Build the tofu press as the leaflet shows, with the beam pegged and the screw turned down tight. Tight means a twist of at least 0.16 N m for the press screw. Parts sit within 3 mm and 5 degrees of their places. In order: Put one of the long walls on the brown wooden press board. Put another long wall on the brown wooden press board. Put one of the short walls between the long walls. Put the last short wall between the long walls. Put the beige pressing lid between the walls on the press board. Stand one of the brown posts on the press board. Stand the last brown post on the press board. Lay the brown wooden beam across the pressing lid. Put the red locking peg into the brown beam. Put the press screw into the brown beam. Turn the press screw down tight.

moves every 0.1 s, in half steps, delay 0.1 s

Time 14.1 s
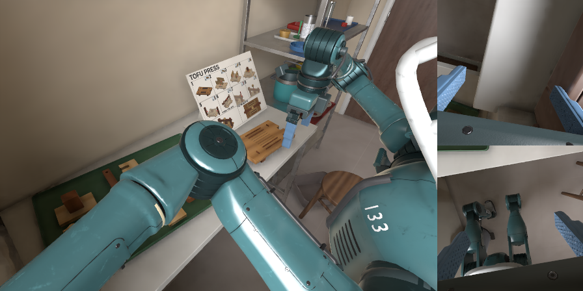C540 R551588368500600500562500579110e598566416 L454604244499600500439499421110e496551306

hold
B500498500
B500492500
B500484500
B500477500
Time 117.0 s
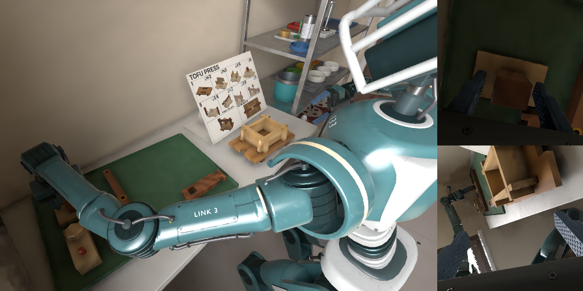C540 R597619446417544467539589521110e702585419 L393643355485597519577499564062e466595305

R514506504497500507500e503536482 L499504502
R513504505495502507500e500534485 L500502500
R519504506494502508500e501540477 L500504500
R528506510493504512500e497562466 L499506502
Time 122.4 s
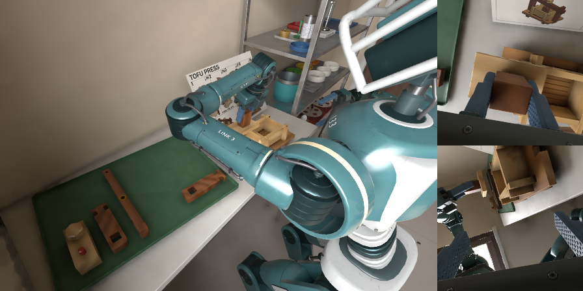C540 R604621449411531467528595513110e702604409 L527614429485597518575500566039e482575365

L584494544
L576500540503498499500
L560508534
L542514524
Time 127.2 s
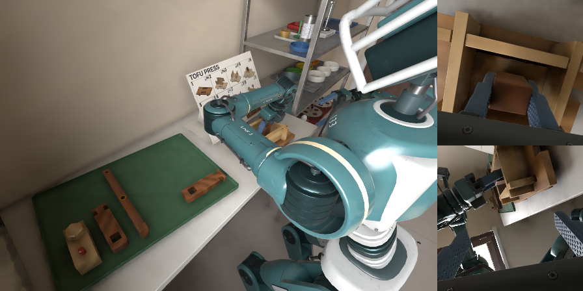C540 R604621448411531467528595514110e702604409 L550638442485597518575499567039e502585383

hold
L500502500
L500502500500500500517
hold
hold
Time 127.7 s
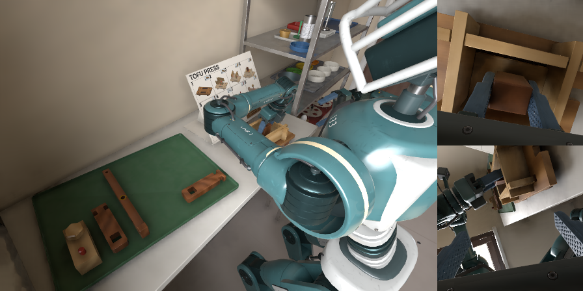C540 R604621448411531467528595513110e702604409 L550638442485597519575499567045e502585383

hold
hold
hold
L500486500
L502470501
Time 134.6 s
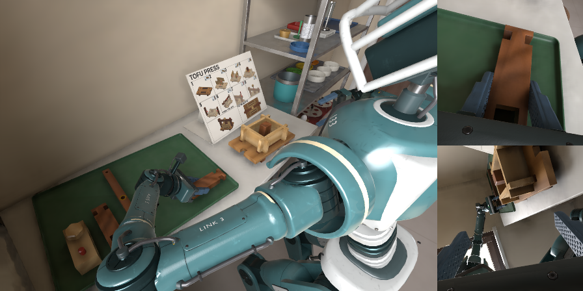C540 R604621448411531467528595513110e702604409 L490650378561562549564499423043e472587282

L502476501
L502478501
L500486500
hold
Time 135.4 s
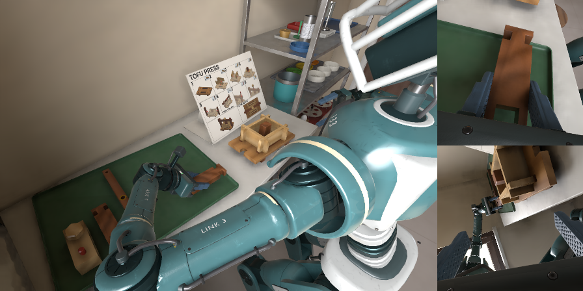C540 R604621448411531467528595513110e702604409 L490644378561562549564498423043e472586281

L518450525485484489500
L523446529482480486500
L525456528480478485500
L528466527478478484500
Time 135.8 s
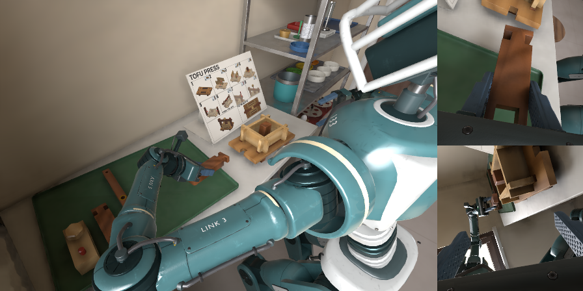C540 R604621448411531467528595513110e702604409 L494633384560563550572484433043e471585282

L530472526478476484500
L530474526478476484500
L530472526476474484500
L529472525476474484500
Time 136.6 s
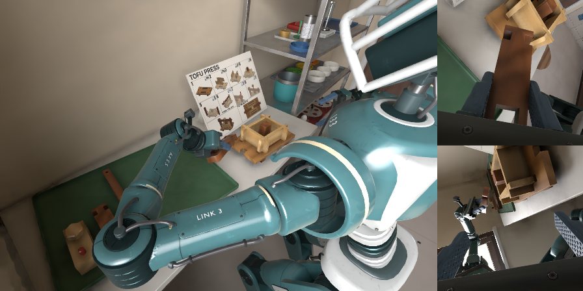C540 R604621448411531467528595513110e702604409 L506622395557566549582449473043e468585292

L528476527478474484500e491486537
L528474527476474484500
L528474527476474484500
L530476526478476484500
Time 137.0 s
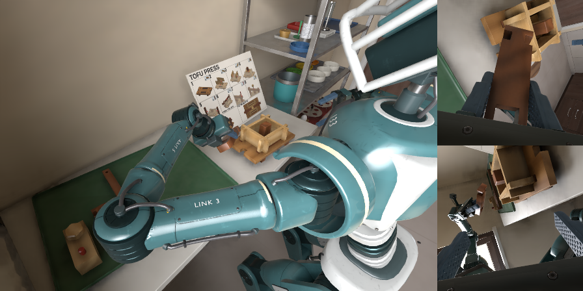C540 R604621448411531467528595513110e702604409 L512617401556567549578437498043e465583299

L529476525478476484500
L528474527476474484500
L528474527476474484500
L530474528476474486500
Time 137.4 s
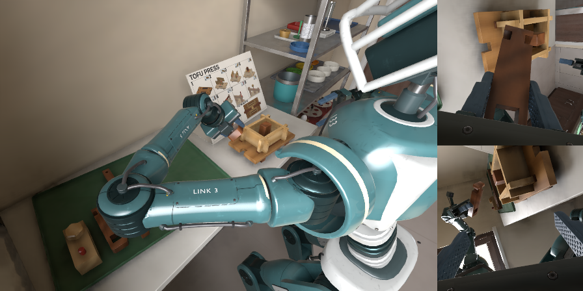C540 R604621448411531467528595513110e702604409 L518611406555569547568430523043e464580308

L530476528478474486500
L531476530478474484500
L534480532478474484500
L536488534480474485500
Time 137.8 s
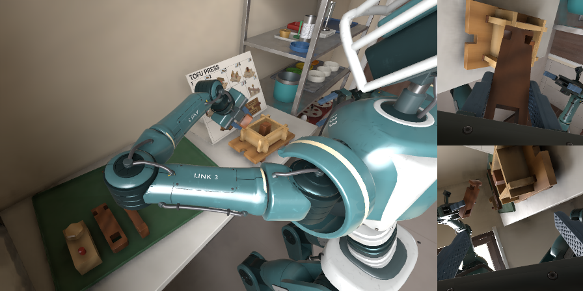C540 R604621448411531467528595513110e702604409 L524606413554571546553429547043e464576318

L538492538480472485500
L538492540479472487500e513470557
L538492540479472487500
L538492540479472487500
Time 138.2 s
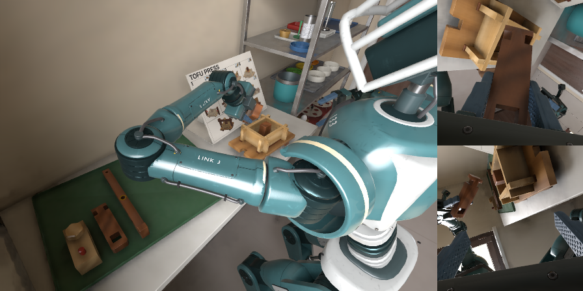C540 R604621448411531467528595513110e702604409 L533605421552572546534433566043e465571330

L538492540480470485500
L538492538482472486500
L540492538479472487500
L540492538479472487500
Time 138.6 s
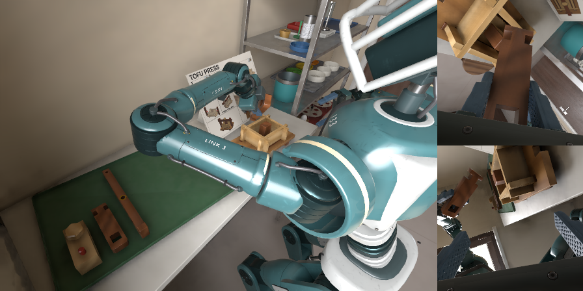C540 R604621448411531467528595514110e702604409 L541603429550574546512442581043e469566342

L540492538479472487500
L538492538480472485500
L538492538480470485500
L538494538479470487500
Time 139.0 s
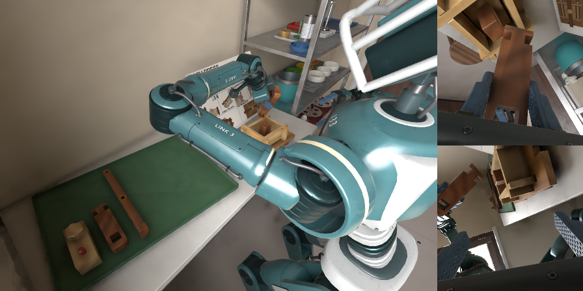C540 R604621448411531467528595513110e702604409 L549602438548576544488455589043e476561354

L540492538481472488500
L540492538481472488500
L540496538480472485500
L542500539482474486500
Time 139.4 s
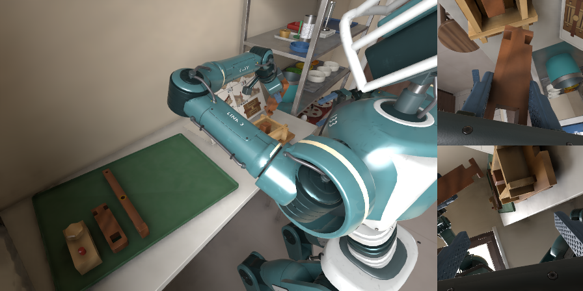C540 R604621448411531467528595513110e702604409 L558600446546578543466471589043e484557364

L544506540483476489500
L544514540485476489500
L542522539487478490500
L542530539489480489500
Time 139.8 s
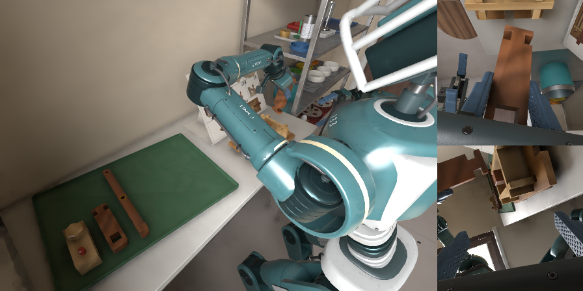C540 R604621448411531467528595513110e702604409 L567602455546579541448486584043e494556373

L541536537491482490500
L539538531490484492500
L525524519
hold
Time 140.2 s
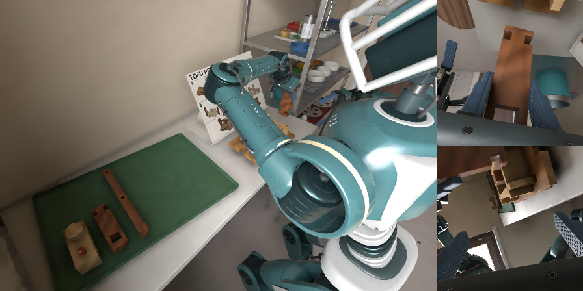C540 R604621449411531467528595513110e702604409 L576610462546579541437496578043e503560381

hold
hold
L508520508496496498500
L517544516495492496500
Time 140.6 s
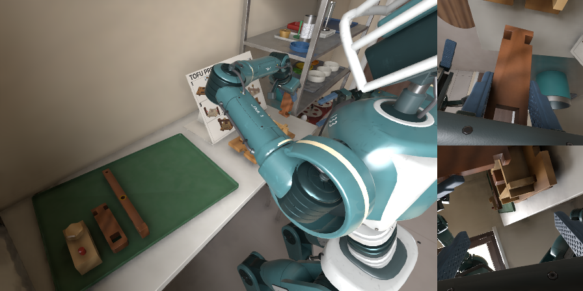C540 R604621448411531467528595513110e702604409 L576610463546579541437496577043e504560382

L518558514497492497500
L511558509499496497500
L505554504
L501550503
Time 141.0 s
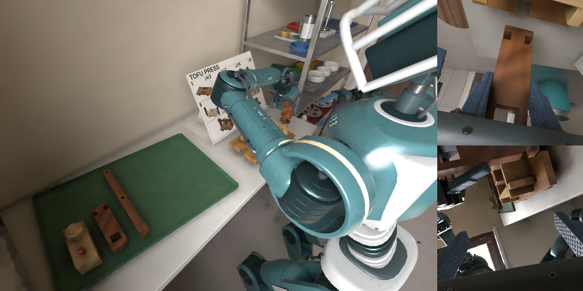C540 R604621448411531467528595513110e702604409 L579623465546579541433500575043e508566385

L499538502
L501530498
L501520498
L501514498
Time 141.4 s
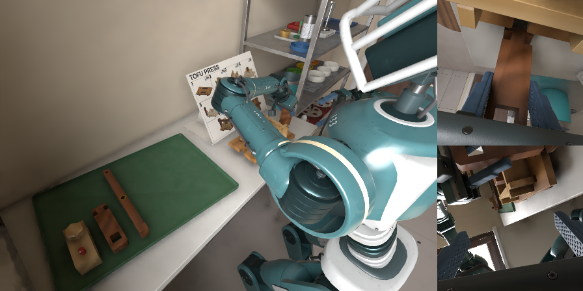C540 R604621448411531467528595513110e702604409 L579631466546579541433500575043e508570386

hold
hold
hold
L499500497
L495502496500498500500
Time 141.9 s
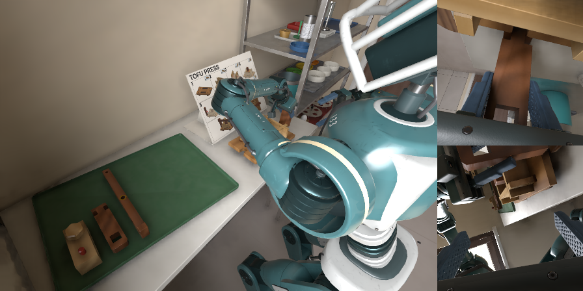C540 R604621448411531467528595513110e702604409 L579632465546579541434500575043e509571386

L495504496
L495504496
L495504496
L495502496
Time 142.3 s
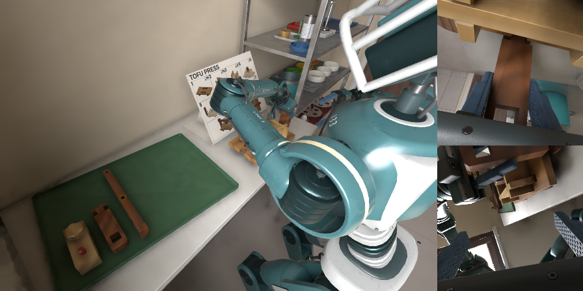C540 R604621448411531467528595513110e702604409 L578633465546579542433500574043e508571386

hold
hold
L500500500
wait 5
L498498499
hold
L498500499
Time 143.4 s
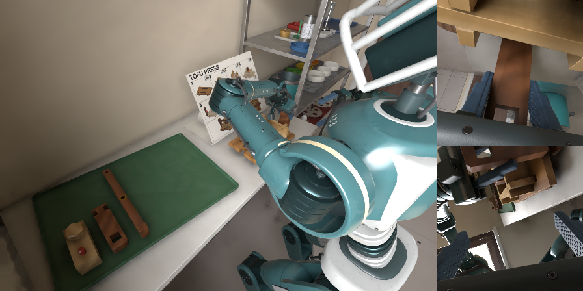C540 R604621448411531467528595513110e702604409 L578633464546579542433500574043e507571385

hold
L498502499
L497500497
hold
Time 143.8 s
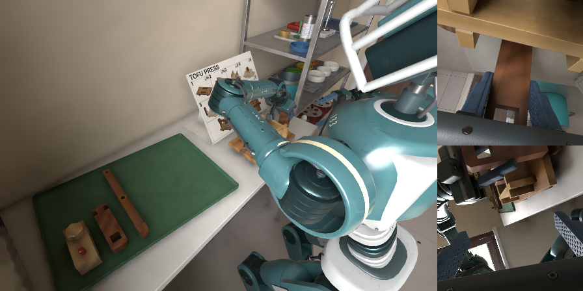C540 R604621448411531467528595513110e702604409 L577633464546578542433500574043e507571385

L497500497
hold
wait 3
L496498498
hold
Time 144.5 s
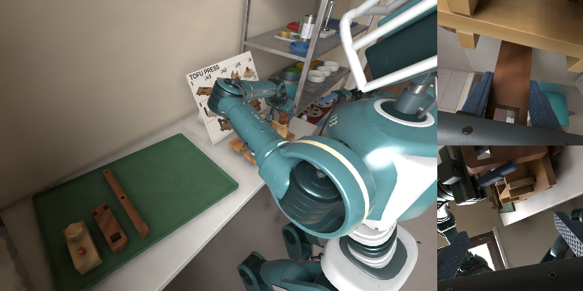C540 R604621448411531467528595513110e702604409 L577633463546578542433500574043e506571385

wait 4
L498498499
hold
L499496502
L500496500
hold
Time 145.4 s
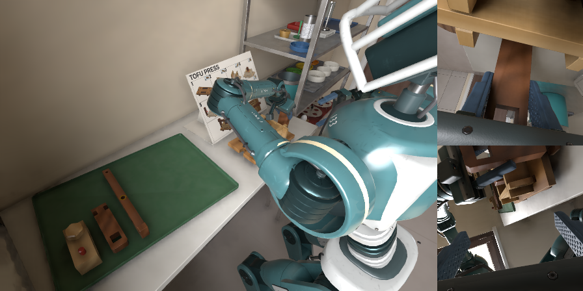C540 R604621448411531467528595513110e702604409 L577633464546579542433500574043e506571385

hold
L498498499
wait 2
L498496499
L498496499501500498500
L497496497503500497500
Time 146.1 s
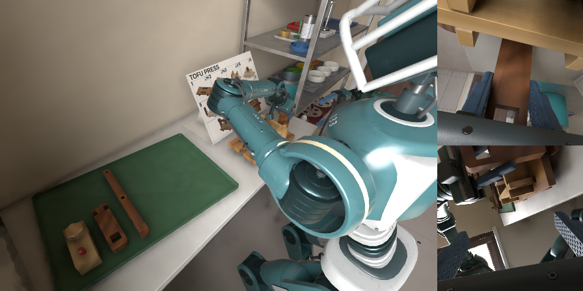C540 R604621449411531467528595513110e702604409 L577633464546579542433500574043e506571385

L497498497503500497500
L497496497503500497500
L497496497503500497500
L497498497504500495500
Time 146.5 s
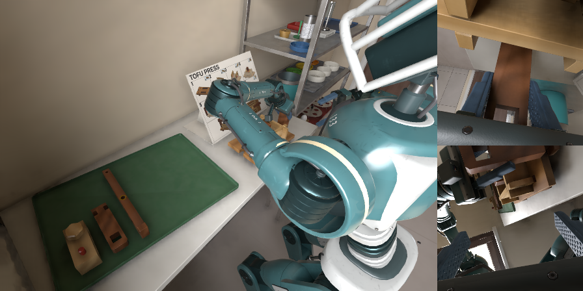C540 R604621449411531467528595513110e702604409 L576632463548576543433500574043e504571384

hold
L498498499501500498500
L498500499501500498500
hold
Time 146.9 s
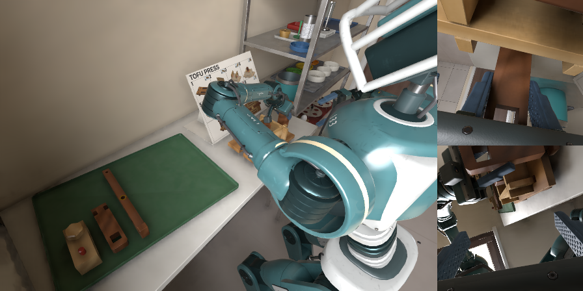C540 R604621449411531467528595513110e702604409 L576632463550574545433500574043e502572383

hold
L500502500
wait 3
L499502497
hold
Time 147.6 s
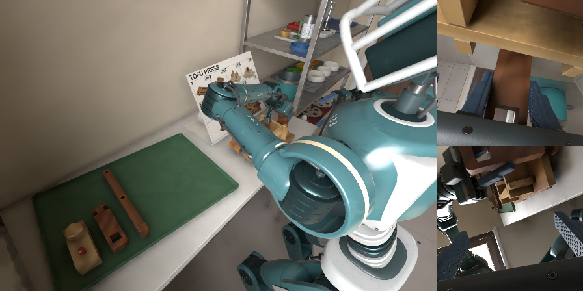C540 R604621448411531467528595513110e702604409 L576633463550574545433500574043e502572383

L499502497499500502500
L501502498498500504500
L501502498497500503500
L498502499497500503500
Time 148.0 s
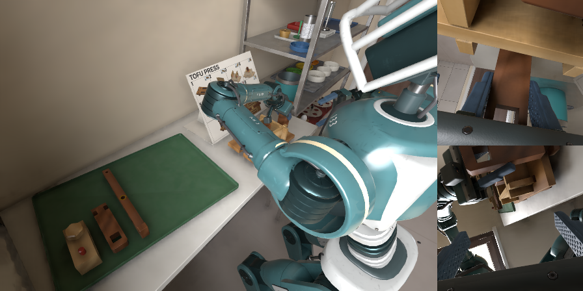C540 R604621448411531467528595513110e702604409 L576633462549574545433500574043e502572383

L500500500497500503500
L500500500
L501500498498500504500
L501500498498500504500
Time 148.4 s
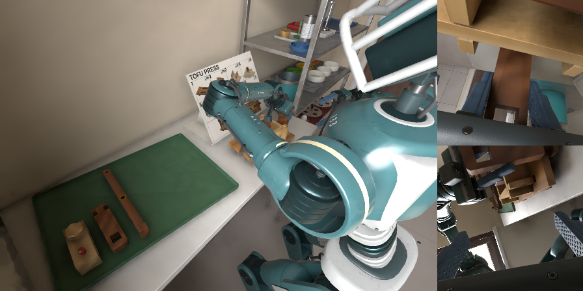C540 R604621448411531467528595513110e702604409 L576633462548576543433500574043e503571383

hold
L498500499
hold
hold
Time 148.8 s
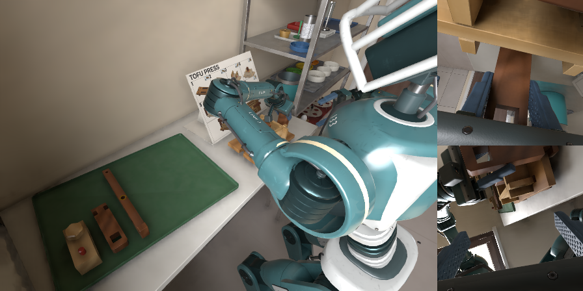C540 R604621448411531467528595513110e702604409 L575633462547577543433500574043e503570383

hold
L500500500497500501500
L498500499
L496500498499500502500
L495500496499500502500
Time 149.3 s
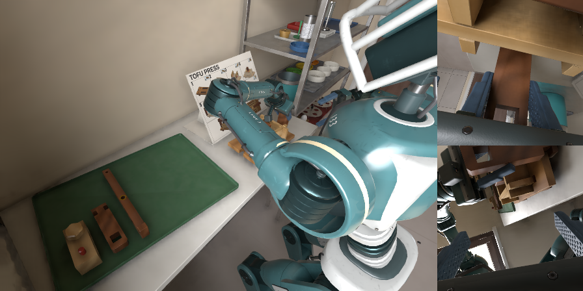C540 R604621448411531467528595513110e702604409 L575633462547578542433500574043e504570383

L493500495
L493500495499500502500
L495498496
L495498496499500502500
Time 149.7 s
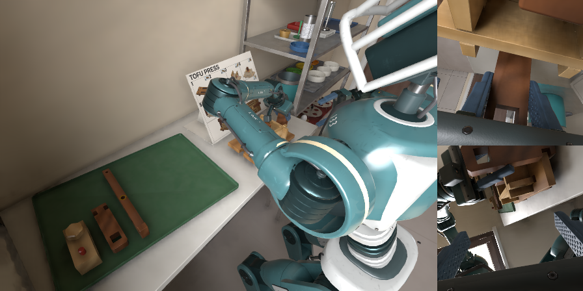C540 R604621448411531467528595513110e702604409 L574633461546579542433500574043e503569383

L493500495
L493500495
L495500496
L497500497
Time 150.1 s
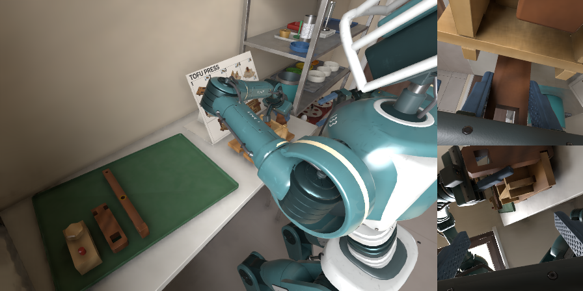C540 R604621448411531467528595513110e702604409 L573633460545579542433500574043e502569382

hold
hold
L498500499
hold
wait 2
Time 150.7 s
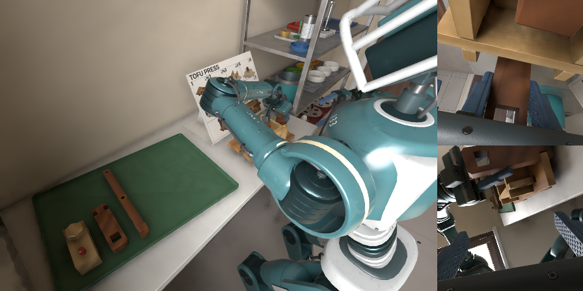C540 R604621448411531467528595513110e702604409 L573633460546579542433500574043e501569382

hold
L497500497
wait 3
L500500500
L500500500498500499520
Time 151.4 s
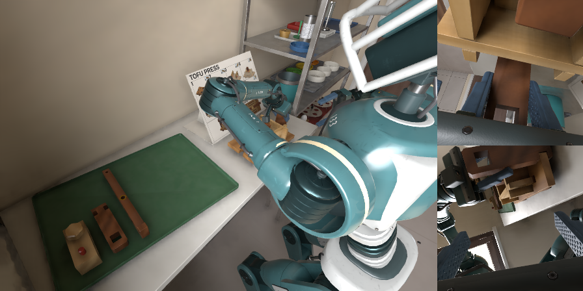C540 R604621448411531467528595513110e702604409 L572633459545579542433500574043e501569382

hold
hold
hold
hold
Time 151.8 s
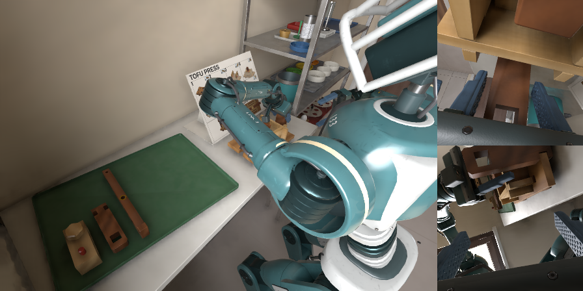C540 R604621448411531467528595513110e702604409 L572633459546579541433501574063e501569382

hold
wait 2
L493490495
L488480488502500501500
L480468481
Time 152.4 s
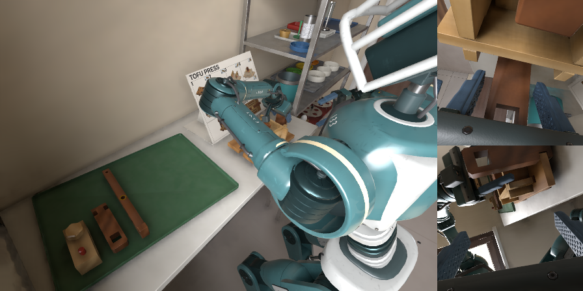C540 R604621449411531467528595513110e702604409 L572632459546579541433500574063e501569381

L475464477501502503500e476462475
L467462471500504504500
L457468467501508509500
L445472460501512513500
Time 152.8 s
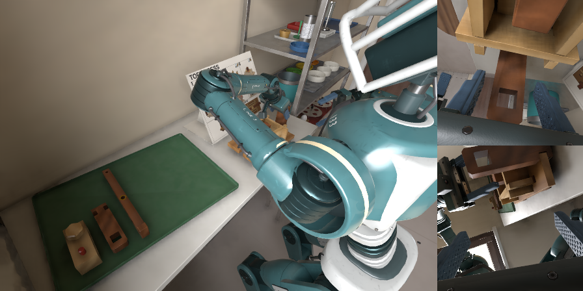C540 R604621448411531467528595513110e702604409 L567625454545579542434498575063e496561376

L436478450499518517500
L429484442500522520500
L422490437501524524500
L416494437502526527500
